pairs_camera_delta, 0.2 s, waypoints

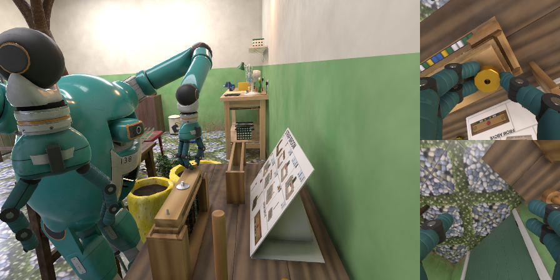R -206 127 365, 5 96 28, 81 -21 55, 84, tips 0 -51 145, 12 50 147, -12 50 147. L -58 80 849, 6 96 28, 66 -25 71, 20, tips 0 18 145, 12 -19 146, -12 -19 146. Base. Camera 504, -6 -96 -28

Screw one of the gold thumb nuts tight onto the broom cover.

R: position x=+0 y=+0 z=+0 grip=+1 thumb thumb_x=+0 thumb_y=+0 thumb_z=+0 index index_x=+0 index_y=+0 index_z=+0 middle middle_x=+0 middle_y=+1 middle_z=+0 | L: position x=-1 y=+0 z=+0 rotation rx=+1.1 ry=+17.7 rz=+5.1 grip=-15 thumb thumb_x=+0 thumb_y=-19 thumb_z=-8 index index_x=+0 index_y=+15 index_z=-5 middle middle_x=+0 middle_y=+15 middle_z=-5 | base forward=+0 left=+0 turn_left=+0.0
